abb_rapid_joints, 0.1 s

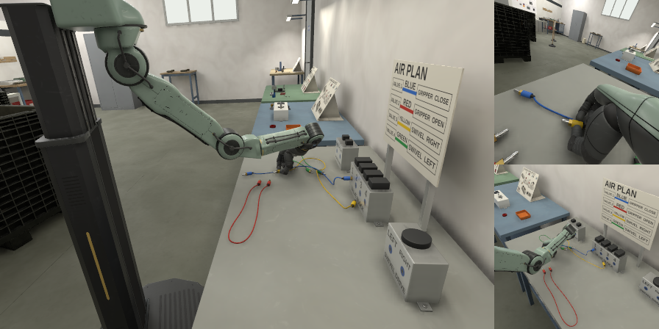R joints -2 39 56 40 -106 -70, 618 153 799, -34 2 -94, 5 100 0, 0, tips 22 43 128, 24 72 129, 8 53 89, -13 49 79. Torso joints 593. Base. Camera 199 -975 1343, 21 90 -38, 97 -25 -5
MoveAbsJ [-2.3,39.0,56.2,40.4,-106.3,-70.0], vmax, fine, tool0;
g_MoveTo 0.0;
Set_thumb [22.1,43.2,127.9];
Set_index [24.1,72.2,129.4];
Set_middle [8.1,52.6,88.9];
Set_ring [-13.5,48.6,79.3];
Set_torso [593.1];
Set_base [0.0,0.0,0.0];

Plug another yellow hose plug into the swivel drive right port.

MoveAbsJ [-2.3,39.0,56.1,40.4,-106.3,-70.1], vmax, fine, tool0;
Set_thumb [26.1,67.2,112.9];
Set_index [29.1,49.2,115.4];
Set_middle [8.1,51.6,85.6];
Set_ring [-13.5,48.5,75.9];
